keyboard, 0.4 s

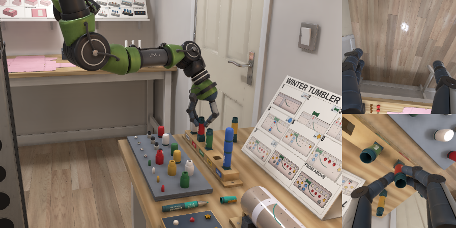R 115 428 1145, -1 100 8, -88 -4 48, 12, tips 0 -15 144, 12 13 146, -12 16 145. L -472 321 1875, 0 100 0, -93 0 -36, 126, tips 0 75 145, 12 -74 147, -12 -74 147. Base. Camera 519, 1 33 94, 100 -2 0

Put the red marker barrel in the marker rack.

R> d3 f3 w4 k2 j1 x12
